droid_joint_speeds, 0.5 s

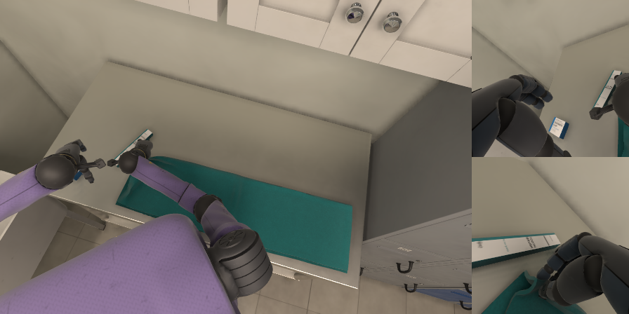R joints 33 6 -36 77 -14 -84 68, 558 -163 35, 4 -1 -100, 82 -57 3, 0, tips 14 32 106, 26 46 107, 7 46 107. L joints 83 11 -78 101 46 -99 82, 477 -11 277, 0 0 -100, -100 0 0, 83, tips 17 11 104, 26 -92 107, 7 -92 107. Torso joints 489. Camera 20 -188 1034, 34 -26 -91, -48 -87 7

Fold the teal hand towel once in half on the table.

[0.01, 0.00, 0.00, -0.02, 0.00, 0.01, 0.00, 1.00, 0.000, 0.000, 0.000, 0.000, 0.000, 0.000, 0.000, 0.000, 0.000, 0.00, 0.00, 0.00, 0.00, 0.00, 0.00, 0.00, 0.00, 0.000, 0.000, 0.000, 0.000, 0.000, 0.000, 0.000, 0.000, 0.000, 0.000]
